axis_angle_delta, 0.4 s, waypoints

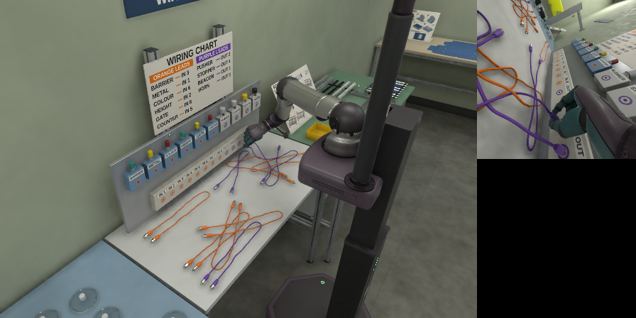R 612 -212 76, 53 22 -82, 8 95 30, 1, tips 15 36 124, 17 59 126, 7 45 63, -10 43 55, -22 42 51. Base. Camera -253 1022 1055, 49 -66 -58, -80 -59 0

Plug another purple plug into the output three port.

position: 1.1 0.0 0.1; rotation: 0.13 0.80 -0.58 2.0; gripper: 0.0; thumb: 0.3 2.6 -1.1; index: 0.4 -2.8 -1.3; middle: 0.0 0.0 0.0; ring: 0.0 0.0 0.0; little: 0.1 -0.1 0.0
base: 0.0 0.0 0.0
